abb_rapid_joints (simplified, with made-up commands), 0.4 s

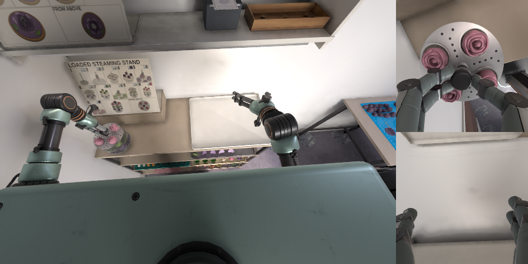R joints -18 19 140 3 -56 -73, 500 -269 1199, 91 0 -42, 0 100 0, 126, tips 0 -75 146, 12 74 147, -12 74 147. L joints 9 43 91 44 -99 71, 452 475 1037, 0 0 -100, -34 -94 0, 20, tips 0 20 145, 12 -18 146, -12 -17 146. Torso joints 918. Base. Camera 114 -4 1658, 43 -3 -90, -7 -100 0
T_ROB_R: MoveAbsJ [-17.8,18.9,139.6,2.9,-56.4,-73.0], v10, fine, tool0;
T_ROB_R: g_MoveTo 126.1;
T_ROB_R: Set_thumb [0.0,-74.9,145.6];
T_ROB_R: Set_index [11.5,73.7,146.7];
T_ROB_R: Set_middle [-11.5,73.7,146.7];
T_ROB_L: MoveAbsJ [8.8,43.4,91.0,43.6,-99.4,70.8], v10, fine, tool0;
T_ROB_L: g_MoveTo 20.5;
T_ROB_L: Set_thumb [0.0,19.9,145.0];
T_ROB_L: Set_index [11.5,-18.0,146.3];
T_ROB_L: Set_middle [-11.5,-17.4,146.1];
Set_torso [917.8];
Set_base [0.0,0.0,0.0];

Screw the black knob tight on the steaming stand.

T_ROB_R: MoveAbsJ [-17.7,18.9,139.5,2.9,-56.4,-73.0], v10, fine, tool0;
T_ROB_R: Set_index [11.5,73.6,146.8];
T_ROB_R: Set_middle [-11.5,73.6,146.8];
T_ROB_L: MoveAbsJ [9.3,42.9,90.7,42.9,-99.9,18.9], v10, fine, tool0;
T_ROB_L: g_MoveTo 5.6;
T_ROB_L: Set_thumb [0.0,-2.4,135.5];
T_ROB_L: Set_index [11.5,-0.6,139.8];
T_ROB_L: Set_middle [-11.5,-1.2,140.1];
Set_base [0.1,-0.2,0.0];
